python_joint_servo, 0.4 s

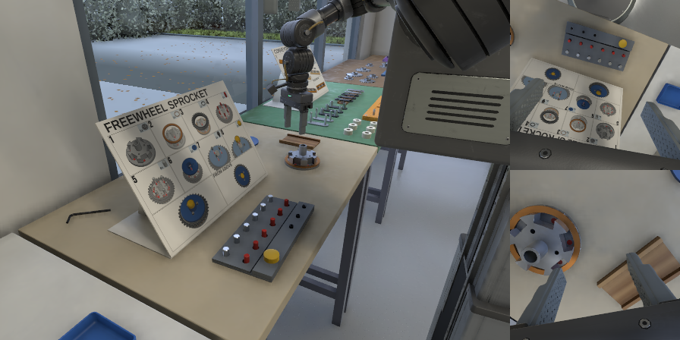R joints 92 61 -118 114 -65 -9 86, 412 -418 973, 0 0 -100, 81 -59 -1, 69. L joints 138 6 -87 120 -68 44 -146, 316 17 1345, 0 0 -100, 0 100 0, 110. Torso joints 880. Base. Camera 112 615 1358, 35 -82 -45, -92 -39 0
right.servo_j([1.613, 1.068, -2.067, 1.986, -1.138, -0.156, 1.503])
right.gripper.move(0.069)
left.servo_j([2.407, 0.113, -1.515, 2.093, -1.195, 0.775, -2.553])
left.gripper.move(0.110)
torso.move(0.880)
base.move(0.000, 0.000, 0.000)

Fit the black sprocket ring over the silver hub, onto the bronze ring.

right.servo_j([1.614, 1.050, -2.055, 1.561, -1.125, 0.028, 1.137])
left.servo_j([2.407, 0.112, -1.516, 2.089, -1.195, 0.775, -2.555])
